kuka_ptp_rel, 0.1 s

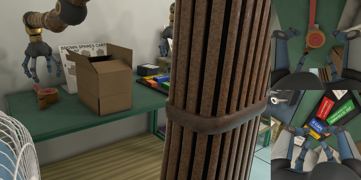R joints 100 21 -91 103 22 -94 -84, 546 -454 1007, 14 0 -99, 17 98 2, 60, tips 0 -40 179, 40 0 179, 0 40 179, -40 0 179. L joints 17 29 -16 61 13 -88 134, 740 299 948, 1 -9 -100, 73 -68 7, 133, tips 0 76 179, 77 0 179, 0 -76 179, -76 0 179. Torso joints 680. Base. Camera -513 680 1296, 73 -59 -33, -62 -78 1

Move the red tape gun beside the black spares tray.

R: PTP_REL {A1 0.28, A2 0.05, A3 -0.24, A4 0.20, A5 0.06, A6 -0.08, A7 0.03}
R: GRIP(60.6)
L: PTP_REL {A1 0.23, A2 0.05, A3 -0.32, A4 0.12, A5 0.16, A6 -0.11, A7 0.08}
L: GRIP(133.5)
SET_torso({t1 -3.4})
